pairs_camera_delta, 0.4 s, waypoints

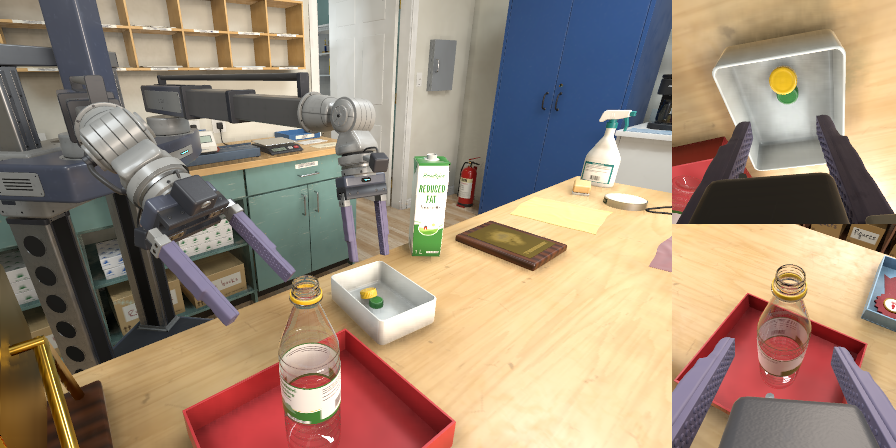R -84 69 382, 71 69 -15, -51 34 -79, 80. L 59 49 645, 13 99 10, 90 -16 40, 52. Camera 398, -2 -92 -39

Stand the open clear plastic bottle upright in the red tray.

R: position x=+0 y=-25 z=-11 rotation rx=+0.5 ry=-0.4 rz=+0.9 | L: position x=+0 y=-28 z=-12 rotation rx=+0.8 ry=-0.2 rz=+0.3
